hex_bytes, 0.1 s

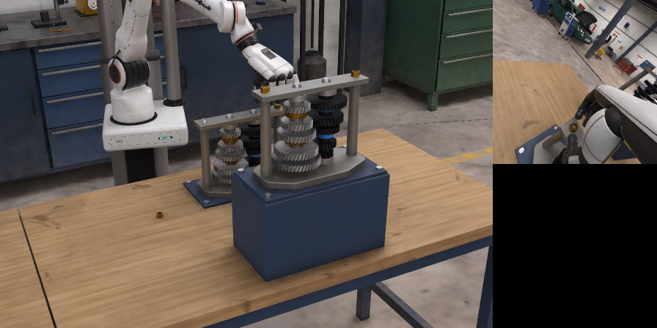R 74 654 1764, 1 100 -1, 83 -2 -56, 21, tips 23 37 155, 24 97 157, 9 61 105, -14 57 94, -30 56 85. Base. Camera 1676, -1 43 91, 100 2 0

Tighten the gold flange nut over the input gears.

8047FC7FF8097F879BD74800800800800800800800800800800800800800800800800800800
